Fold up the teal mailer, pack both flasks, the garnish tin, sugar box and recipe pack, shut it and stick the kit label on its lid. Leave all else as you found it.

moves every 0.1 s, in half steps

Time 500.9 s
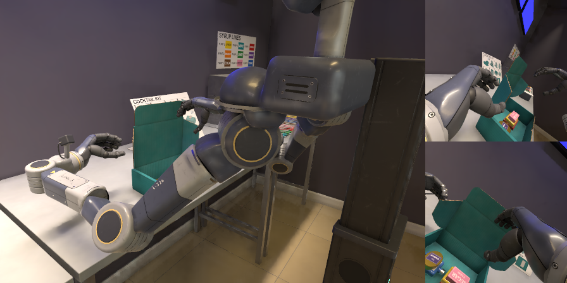C518 R481556485447580527429440537070t515504624i521589625m504589625r488590621l472592608e571589492 L429572453582522553542540419040t515480624i521425625m504424625r488424622l473422609e462579364

R468480476497514494500e422452518 L489484529495512475500t500501500m500502500
R474482481497512494500 L494488538496508483500t500501500
R483486488498510496500 L498494536
R495492493 L502498522
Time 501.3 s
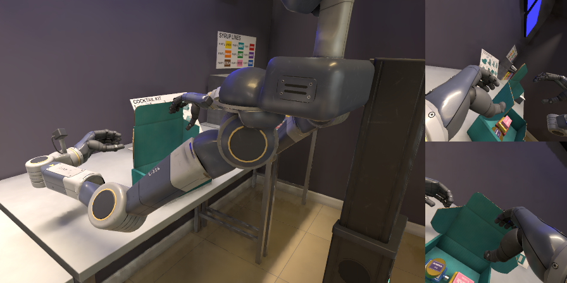C518 R475552482453583530430444545070t515504624i521589625m504589625r488590621l472592608e557581494 L427570460587512547542532415039t515480624i521426625m504426625r488426622l473424609e458574372

hold
R504498498
L504498498
hold
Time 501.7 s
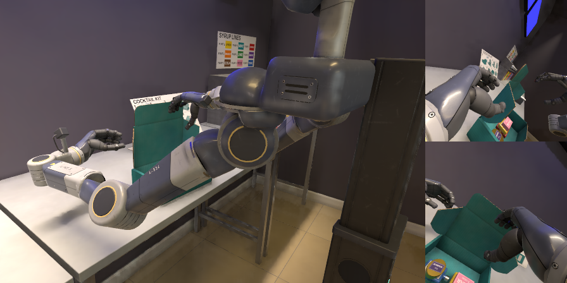C518 R475552481453583531430444545070t515504624i521589625m504589625r488590621l472592608e556580493 L427570461587512548542532415039t515480624i521426625m504426625r488426622l473424609e458574373

hold
R504500502
L506498501
hold
hold
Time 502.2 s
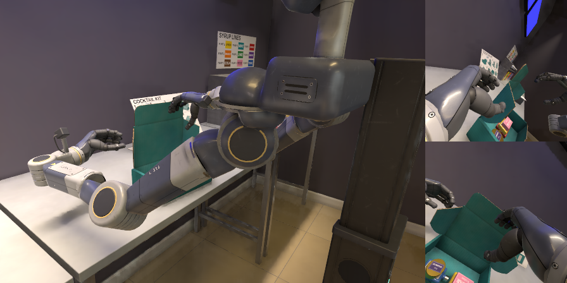C518 R475552481453583531430444545070t515504624i521589625m504589625r488590621l472592608e556580494 L427570461587512548542532415039t515480624i521426625m504426625r488426622l473424609e458574372

hold
Rt505503501i500503500m500501500
Rt531520499i501515497m500510500r500504500
Rt553545487i503529491m500532498r499517499l498505498
Rt549566468i504541479m500552485r497534493l493518490
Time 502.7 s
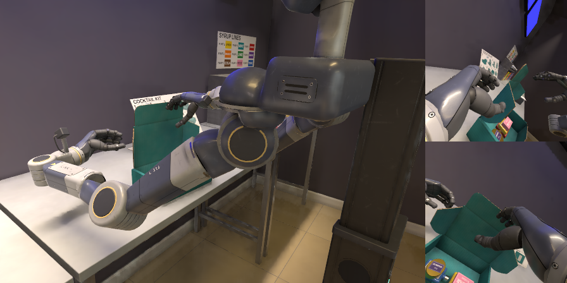C518 R475552481453583531430444545064t560534619i523612620m504613625r487602621l471594607e556580494 L427570461587512548542532415039t515480624i521426625m504426625r488426622l473424609e458574372

Rt516574455i504534479m500544482r495546479l490524485
Rt488557462i502519486m501525485r496534479l490527477
Rt482532478i501509491m501510491l494516485
Rt489512492i501506494m500507493r499507493
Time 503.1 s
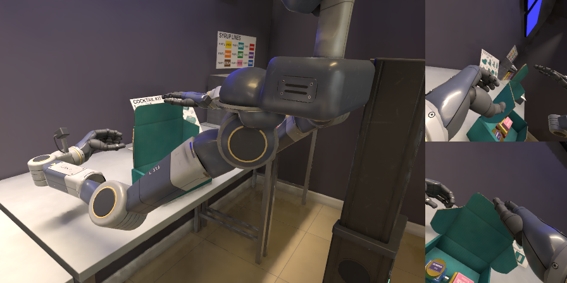C518 R475552481453583531430444545028t560602575i526640600m505649606r482643600l461622587e556580494 L427570461587512548542532415039t515480624i521426625m504426625r488426622l473424609e458574372

Rt494503500r500503497l499502497
R500500502t497501500m500503497
R493502507t498501500l500500499
R486508515l500500499
